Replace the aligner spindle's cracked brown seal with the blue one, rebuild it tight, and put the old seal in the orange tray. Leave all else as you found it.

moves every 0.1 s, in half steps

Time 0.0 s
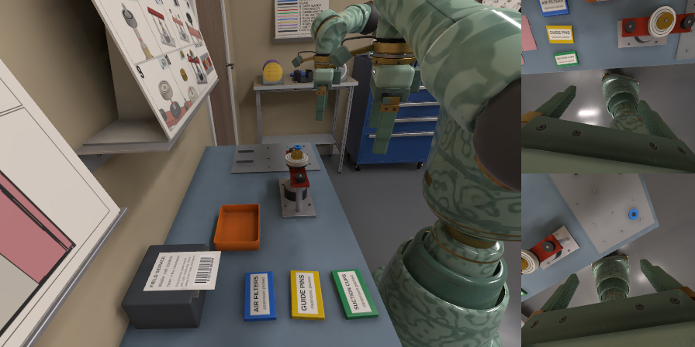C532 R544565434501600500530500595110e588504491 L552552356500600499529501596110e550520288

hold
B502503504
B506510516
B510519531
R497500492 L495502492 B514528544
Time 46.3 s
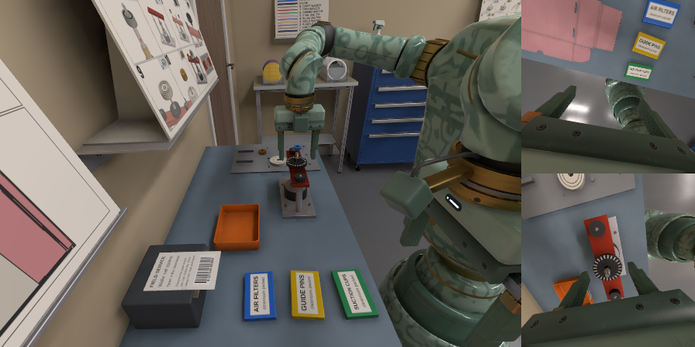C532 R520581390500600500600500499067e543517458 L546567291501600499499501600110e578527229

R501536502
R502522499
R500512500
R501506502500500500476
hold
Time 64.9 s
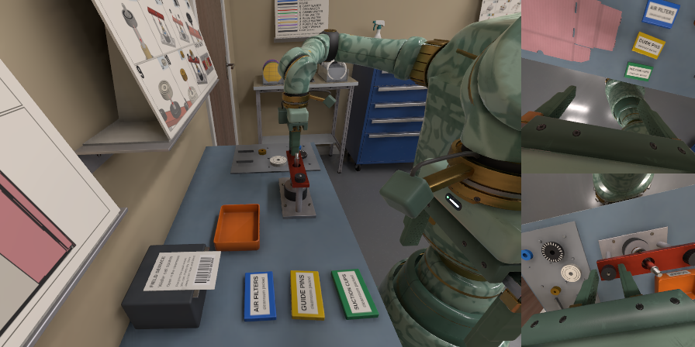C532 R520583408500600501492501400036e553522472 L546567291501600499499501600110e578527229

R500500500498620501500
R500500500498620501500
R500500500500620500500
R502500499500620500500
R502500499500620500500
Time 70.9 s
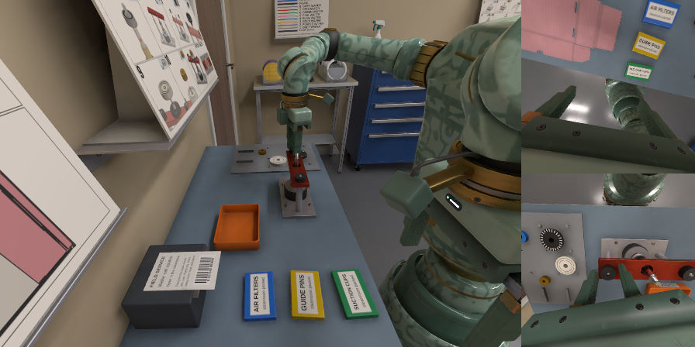C532 R520583408500600500514500401036e552521472 L546567291501600499499501600110e578528229

R502500499501618502500
R500498500501620502500
R501498502498620501500e503514503
R501500502498620501500
R502500499498620501500
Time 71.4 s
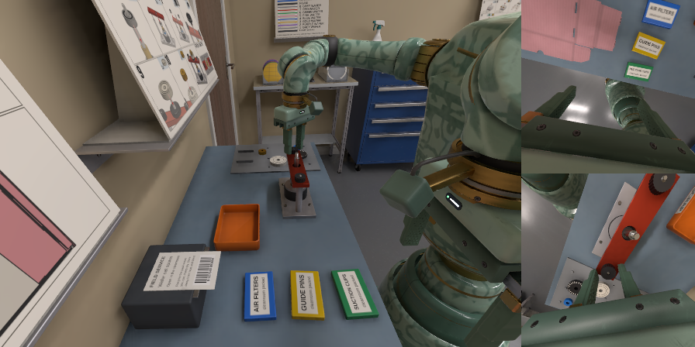C532 R520583408500600500417500444036e553525472 L546567291500600499499501600110e578527229

R502502499500620500500
R500500500500620500500
R500498500500620500500
R502498499498612501484
R502500499498570501500
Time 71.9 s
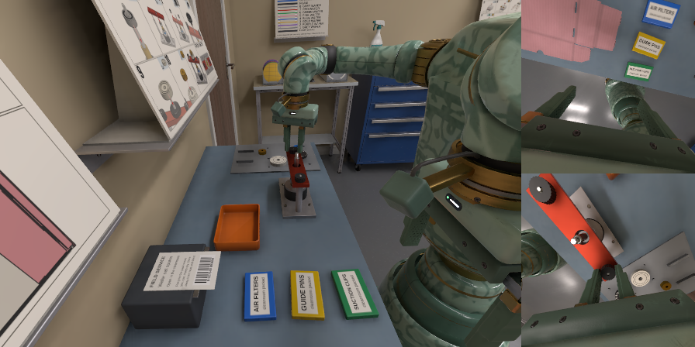C532 R520583408500600500410499545025e552532472 L546567291501600499499501600110e578527229

R503500501500526500500
hold
R503500501500490500493
R502500499500450500504
R502500499502406499500
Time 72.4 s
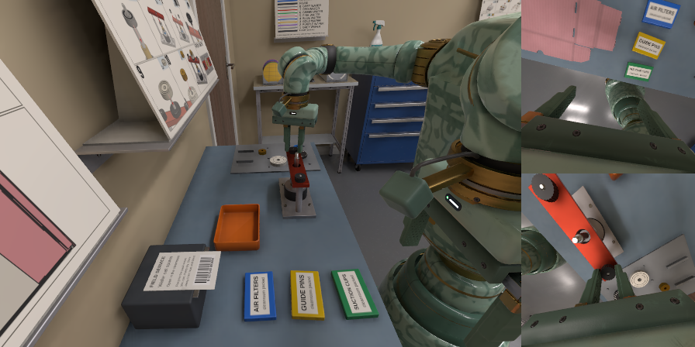C532 R520583408500600500404499526025e552532472 L546567291501600499499501600110e578527229

R503500501502382499500
R503500501502378499500
R503500501502380499500
R503500501502380499500e499474496
R503500501502380499500
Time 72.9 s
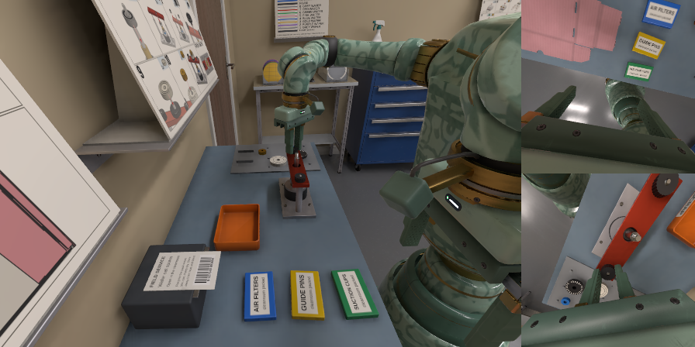C532 R520583408500600500434500425025e552526472 L546567291501600499499501600110e578527229

R503500501502380499500
R503500501502380499500
R503500501502380499500
R503500501502380499500
R503500501502380499500
